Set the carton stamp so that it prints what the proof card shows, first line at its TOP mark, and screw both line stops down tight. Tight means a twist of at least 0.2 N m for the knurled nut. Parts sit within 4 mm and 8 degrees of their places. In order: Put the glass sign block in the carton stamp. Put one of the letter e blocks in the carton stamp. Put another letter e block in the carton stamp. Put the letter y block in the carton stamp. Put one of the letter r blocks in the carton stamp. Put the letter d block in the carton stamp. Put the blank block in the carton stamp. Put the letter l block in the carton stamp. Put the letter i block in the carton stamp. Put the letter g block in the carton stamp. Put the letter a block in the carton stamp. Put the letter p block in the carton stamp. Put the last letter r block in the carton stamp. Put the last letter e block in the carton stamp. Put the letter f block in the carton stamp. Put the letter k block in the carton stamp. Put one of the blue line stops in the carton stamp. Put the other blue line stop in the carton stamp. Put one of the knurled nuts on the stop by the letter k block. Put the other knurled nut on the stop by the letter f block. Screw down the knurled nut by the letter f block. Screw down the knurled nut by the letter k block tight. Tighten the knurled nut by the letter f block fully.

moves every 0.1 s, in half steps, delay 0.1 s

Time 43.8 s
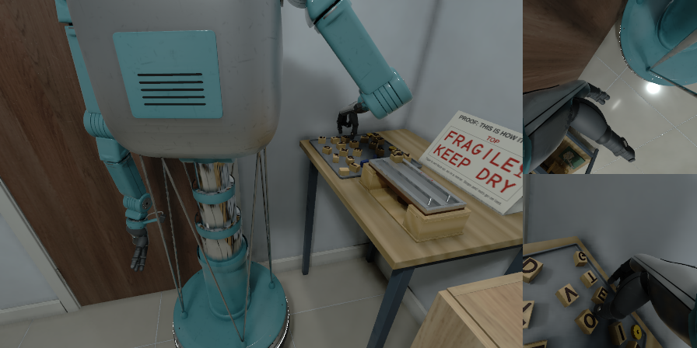C531 R578600496500600500455500589031t515515625i515578625m506543574e571538410 L391674402497557418525421444096t515512623i521394624m504394625e398555421

R499514502
R500510500
R500508500
hold
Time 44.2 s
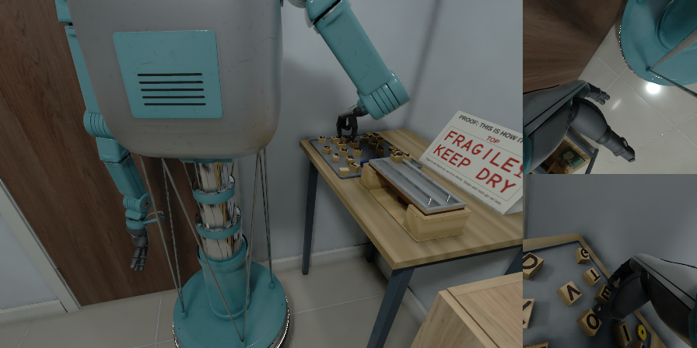C531 R578602496500600500455500589031t515515625i515578625m506543574e570539411 L391674402497557418525421444096t515512623i521394624m504394625e398555421

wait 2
Rt500506500i500495500
hold
Rt500506500
Rt500505500i500496500
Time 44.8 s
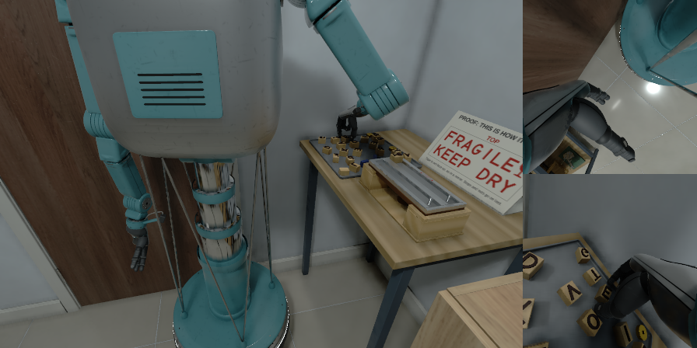C531 R578603496500600500455500589026t515518625i515575625m506543574e570539411 L391674402497557418525421444096t515512623i521394624m504394625e398555421

Rt500505500i500496500
Ri500496500
Rt500505500i500496500
Rt500505500i500496500
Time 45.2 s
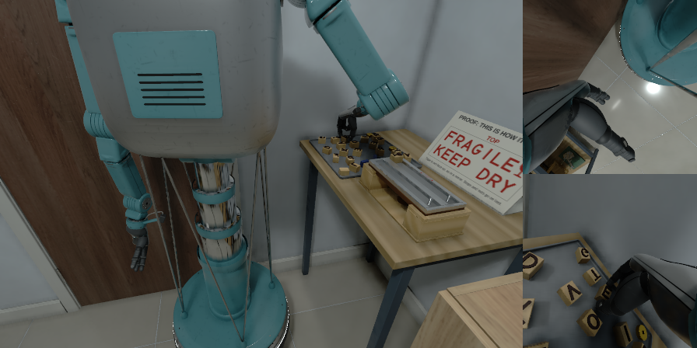C531 R578603496500600500455500589018t515524625i515571625m506543574e570539411 L391674402497557418525421444096t515512623i521394624m504394625e398555421

Rt500505500i500496500
Rt500505500i500496500
Rt500503499i500498499
Rt501507498i501493498m500500498
Rt501512496i502488497m500500497
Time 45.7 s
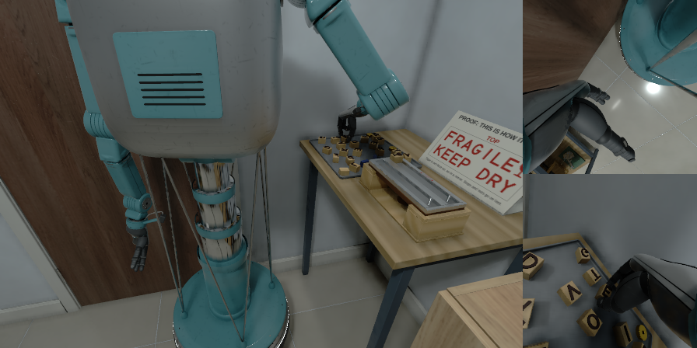C531 R578603496500600500455500589013t515528625i515568626m506543574e570539411 L391674402497557418525421444096t515512623i521394624m504394625e398555421

Rt501513496i502487497
Rm500500497
Rm500500497
Rm500500497
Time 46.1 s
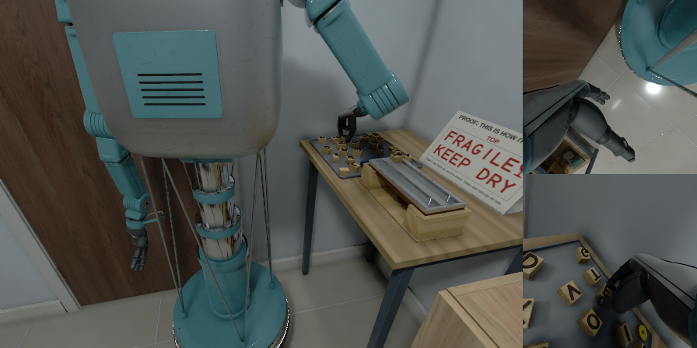C531 R578603496500600500455500589011t515529624i516567625m506543571e570539411 L391674402497557418525421444096t515512623i521394624m504394625e398555421

Rm500500497
hold
R500488500m500500497
R500466500
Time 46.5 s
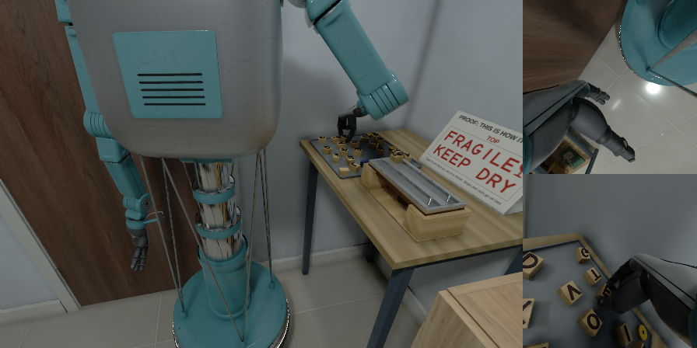C531 R578603496500600500455500589011t515529624i516567625m507543567e570539411 L391674402497557418525421444096t515512623i521394624m504394625e398555421

R503448487500494500500m500500497
R507442463500482500500
R512448443500474500500
R517462430500468500500m500501499
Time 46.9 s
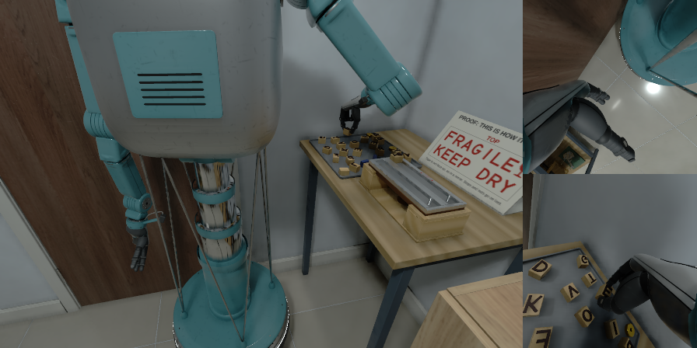C531 R579592491500600500448500585011t515529624i516567625m507543564e573535406 L391674402497557418525421444096t515512623i521394624m504394625e398555421

R518474425500464500500
R519478423500462502500
R519478423500462500500
R519478421498464500500
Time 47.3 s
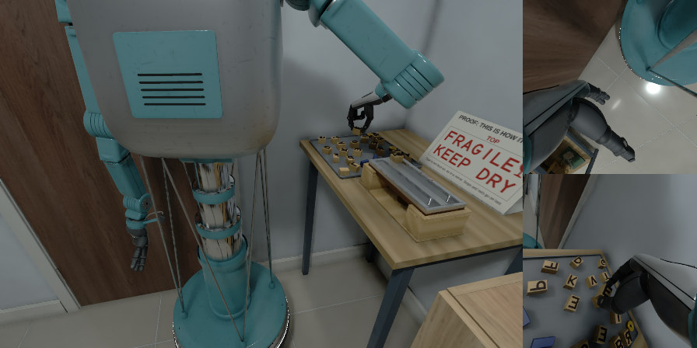C531 R583586475500600501427499569011t515529624i516567625m507544563e577527397 L391674402497557418525421444096t515512623i521394624m504394625e398555421

R517478421498464500500
R515478424500462500500
R514476424500462500500
R515476422498464499500
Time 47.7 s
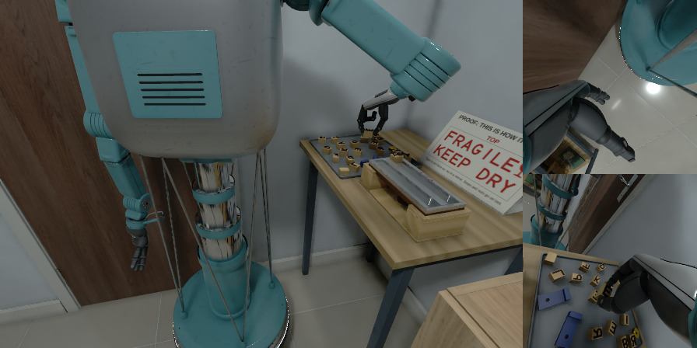C531 R587581459500600502412500547011t515530624i516567625m507544563e578521389 L391674402497557418525421444096t515512623i521394624m504394625e398555421

R515478422498464499500
R517480423498464500500
R518484425498464500500
R517492423498464499500
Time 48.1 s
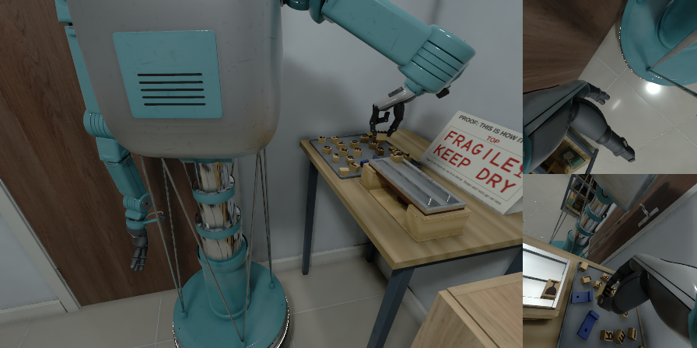C531 R590576442501600501402500522011t515530624i516567625m507544563e578515383 L391674402497557418525421444096t515512623i521394624m504394625e398555421

R517498421500462498500
R517500421500462500500
R515504424498466500500
R514508432498470499500
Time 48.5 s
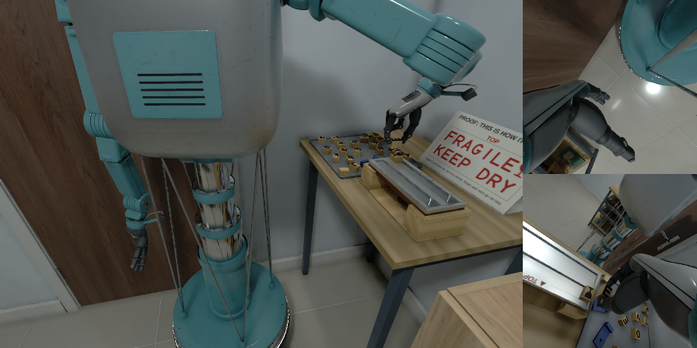C531 R594575426501600502400501494011t515530624i516567625m507544563e577511377 L391674402497557418525421444096t515512623i521394624m504394625e398555421

R508516452498478499500
R505526478500488498500
R502530493
R500522498
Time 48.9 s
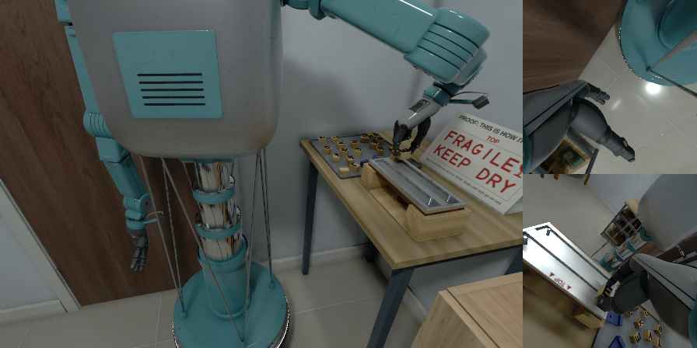C531 R595579417501600501402502481011t515530624i516567625m507544563e576509375 L391674402497557418525421444096t515512623i521394624m504394625e398555421

R498512500
R500504500
hold
hold
hold
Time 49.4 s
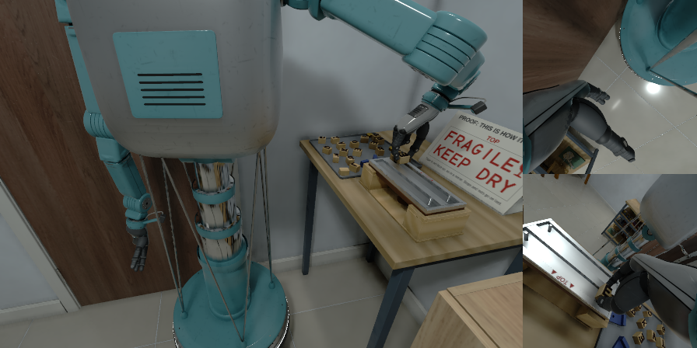C531 R595582417502600501402502481011t515530624i516567625m507544563e576510375 L391674402497557418525421444096t515512623i521394624m504394625e398555421

R500500502
R503500503
hold
R500504502
R500506500
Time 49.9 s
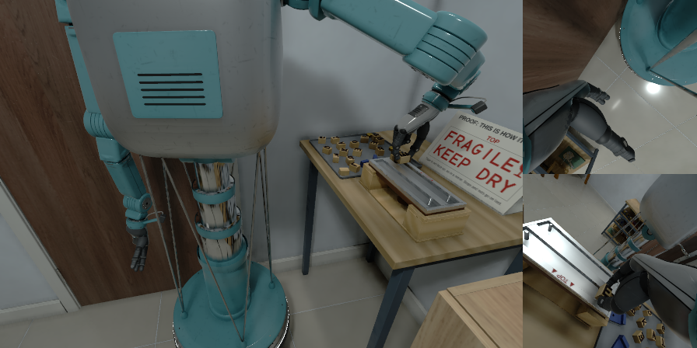C531 R596582418502600501402502481011t515530624i516567625m507544563e576510376 L391674402497557418525421444096t515512623i521394624m504394625e398555421

R500508500
R500508502
R500508502
R500506502
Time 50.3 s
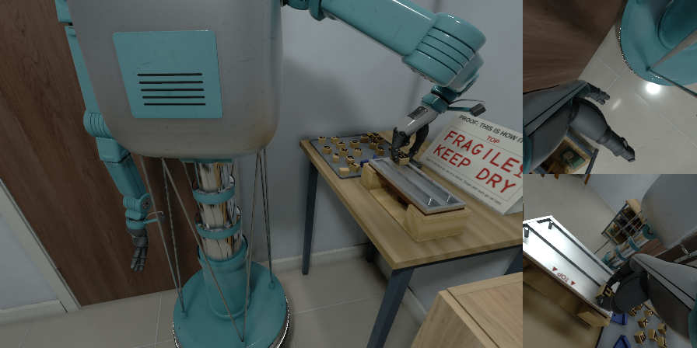C531 R596584418502600501402502481011t515530624i516567625m507544563e576511376 L391674402497557418525421444096t515512623i521394624m504394625e398555421

R501506504t502511497m500501499
R500504506
hold
R499500502
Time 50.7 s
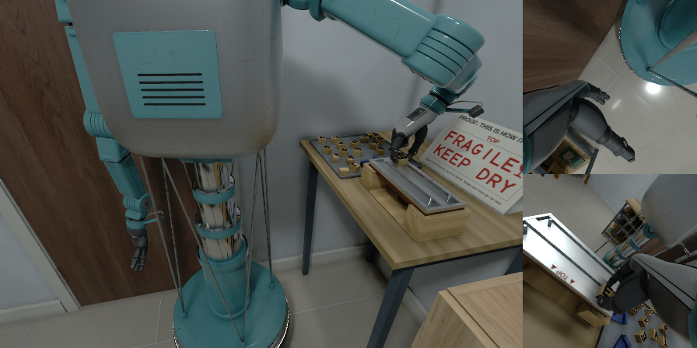C531 R596584418502600501402502481012t516530624i516567625m507545563e576511377 L391674402497557418525421444096t515512623i521394624m504394625e398555421

hold
hold
Rt500505499i500493499
Rt499500500i499500500
Rt500499500i500501500
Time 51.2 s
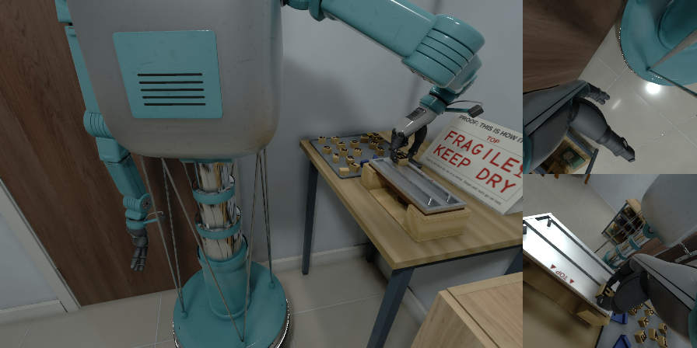C531 R596584418502600501402502481012t516529624i516567625m507545562e576511377 L391674402497557418525421444096t515512623i521394624m504394625e398555421

Rt500499500i501502500
Rt500498500i501502500
Rt500497500i500503500
Rt500493500i500505500m500499504
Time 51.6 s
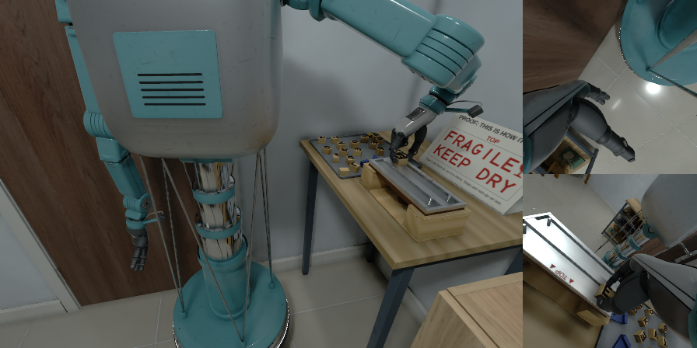C531 R595584419502600501402502481015t516527624i516570626m507545562e576511377 L391674402497557418525421444096t515512623i521394624m504394625e398555421

Ri500503500m500498507
Rt499495500i499501500m500499508
Ri499500500m500499507
Rm500500505
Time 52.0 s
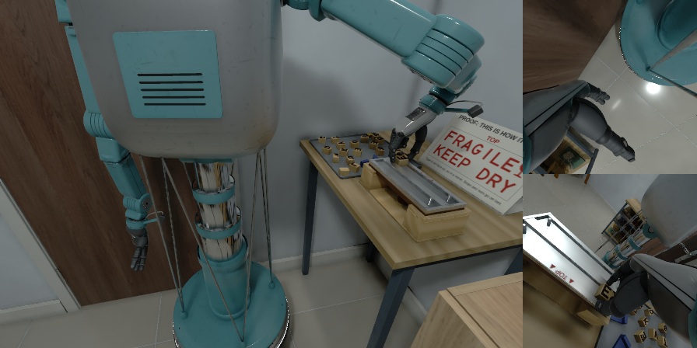C531 R595584419502600501402502481023t516521624i515573626m507544570e576511377 L391674402497557418525421444096t515512623i521394624m504394625e398555421

hold
Rm500500502
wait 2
R500494500
R500486500
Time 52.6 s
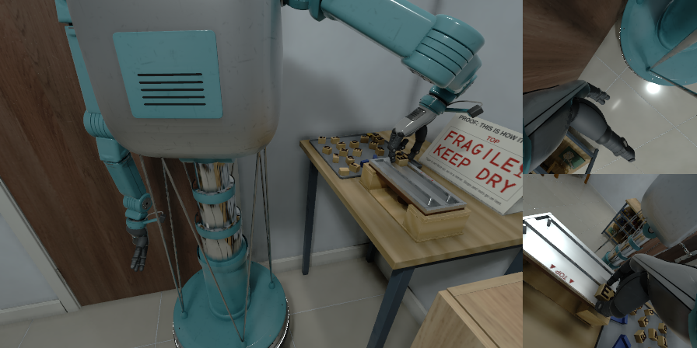C531 R595584419502600501402502481023t515520624i515573626m507543574e576511377 L391674402497557418525421444096t515512623i521394624m504394625e398555421

R500478500
R500474502
R500474500
R500476500
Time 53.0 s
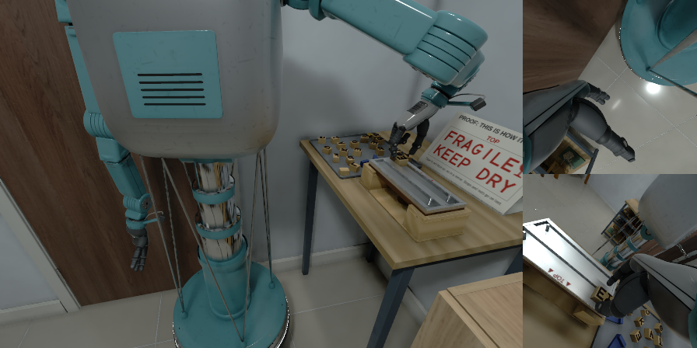C531 R596580419502600501402502481023t515520624i515573626m507543574e576510376 L391674402497557418525421444096t515512623i521394624m504394625e398555421

R500482500
R500488500
hold
R500498500
